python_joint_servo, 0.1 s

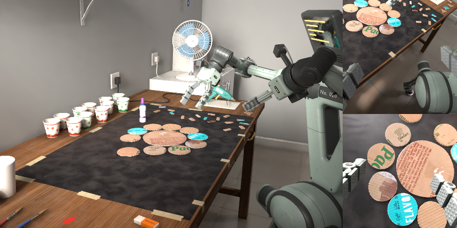R joints 78 89 -57 129 -97 72 38, 511 -328 156, 63 13 -77, 11 -99 -8, 101. L joints 79 50 -45 95 -47 86 -18, 500 98 285, -14 -86 -49, -93 -6 37, 116. Torso joints 231. Camera 1095 850 508, -38 -88 -29, -92 39 2
right.servo_j([1.369, 1.546, -1.001, 2.257, -1.690, 1.259, 0.668])
right.gripper.move(0.101)
left.servo_j([1.371, 0.867, -0.792, 1.660, -0.822, 1.497, -0.320])
left.gripper.move(0.116)
torso.move(0.231)

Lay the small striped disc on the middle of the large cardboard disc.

right.servo_j([1.328, 1.395, -1.032, 2.154, -1.831, 1.291, 0.735])
left.servo_j([1.370, 0.867, -0.791, 1.659, -0.821, 1.497, -0.321])
